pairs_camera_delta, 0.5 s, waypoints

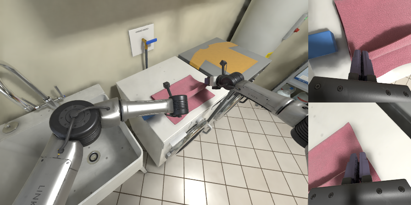R 344 -139 737, -28 -18 94, 96 -10 26, 5. L 80 18 616, -9 5 100, 99 -13 9, 2. Base. Head -12 53. Camera 579, 0 -60 -80

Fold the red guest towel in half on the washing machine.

R: position x=+25 y=+53 z=+3 rotation rx=+5.9 ry=-3.5 rz=+2.6 grip=+2 | L: position x=+24 y=+59 z=-2 rotation rx=+4.4 ry=-3.2 rz=+2.1 grip=-2 | base forward=+0 left=+0 turn_left=+0.0
